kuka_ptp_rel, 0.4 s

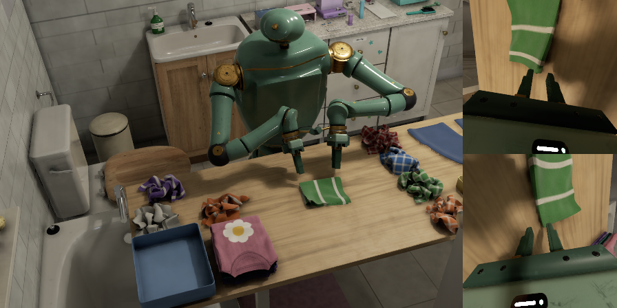R joints 65 24 -76 133 80 -140 56, 431 -54 52, 56 6 -83, 83 -8 55, 27. L joints 78 39 -84 134 69 -102 25, 457 83 57, 52 -22 -82, -83 9 -55, 27. Torso joints 235. Base. Camera 1736 -585 1243, -77 16 -62, 26 96 -7

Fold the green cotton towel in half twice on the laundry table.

R: PTP_REL {A1 12.01, A2 -1.67, A3 -0.29, A4 -3.01, A5 19.25, A6 1.85, A7 7.59}
L: PTP_REL {A1 9.15, A2 3.67, A3 4.28, A4 -0.72, A5 21.95, A6 -1.81, A7 -3.10}
